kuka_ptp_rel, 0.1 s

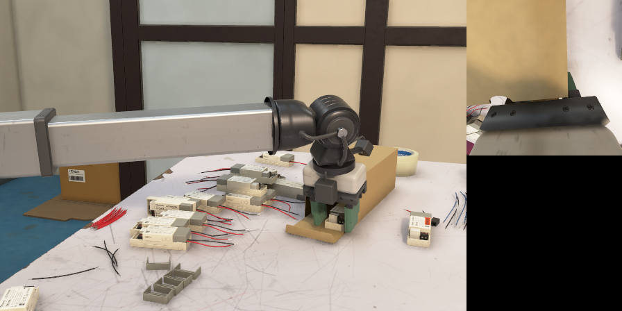R joints 20 92 272 310 10 -84 130, 1028 -362 24, 19 12 -97, 50 -87 -1, 46. Camera 458 -1039 368, 46 85 -26, 88 -48 0

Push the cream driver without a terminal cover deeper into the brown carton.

PTP_REL {A1 0.59, A2 -0.17, A3 -4.2, A4 -4.3, A5 3.35, A6 2.50, A7 -1.03}
